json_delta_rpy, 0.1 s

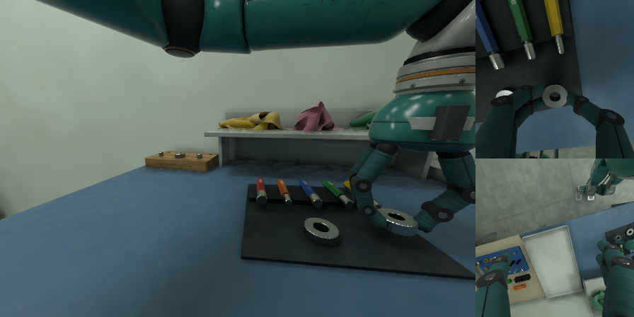R 332 -464 1255, 0 0 -100, 0 100 0, 126, tips 0 -75 146, 12 74 147, -12 74 147. L 438 -76 894, 0 0 -100, 4 -100 0, 30, tips 0 26 145, 12 -22 146, -12 -21 146. Base. Head 24 14. Camera 188 38 1016, 88 40 -25, 41 -91 0

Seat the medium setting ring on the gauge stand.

{"left": {"position": {"x": -0.3, "y": 13.9, "z": 10.3}, "rotation": {"roll": 0.0, "pitch": 0.0, "yaw": 0.3}, "grip": 0.12, "index": {"index_x": 0.0, "index_y": 1.3, "index_z": 0.0}, "middle": {"middle_x": 0.0, "middle_y": 1.2, "middle_z": -0.4}}}
